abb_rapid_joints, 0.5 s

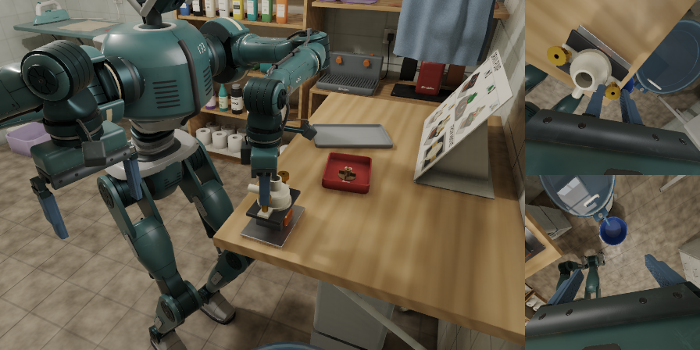R joints 114 75 -90 107 -77 110 -145, 381 -381 214, 0 0 -100, 0 -100 0, 110. L joints 100 -2 -94 73 100 -89 114, 453 -85 114, 0 0 -100, 63 -78 0, 29. Torso joints 359. Base. Camera 857 -560 560, -55 64 -54, 76 65 0
T_ROB_R: MoveAbsJ [114.2,75.3,-90.1,107.3,-76.6,110.2,-145.4], vmax, fine, tool0;
T_ROB_R: g_MoveTo 110.0;
T_ROB_L: MoveAbsJ [99.5,-2.0,-93.7,73.2,100.1,-89.2,113.7], vmax, fine, tool0;
T_ROB_L: g_MoveTo 29.0;
Set_torso [358.6];
Set_base [0.0,0.0,0.0];

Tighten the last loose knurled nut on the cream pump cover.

T_ROB_R: MoveAbsJ [114.1,75.4,-90.1,107.6,-76.7,110.1,-145.4], vmax, fine, tool0;
T_ROB_L: MoveAbsJ [99.3,-2.0,-93.7,73.1,100.0,-89.1,108.2], vmax, fine, tool0;
T_ROB_L: g_MoveTo 17.0;
Set_torso [360.2];
Set_base [-0.1,0.0,0.0];
